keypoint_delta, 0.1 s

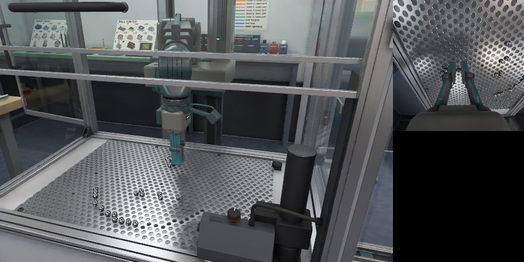R -48 338 622, 0 100 0, -28 0 -96, 11. Camera 382, 0 39 92, 100 0 0

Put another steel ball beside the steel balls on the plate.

R507506531500500496502500504
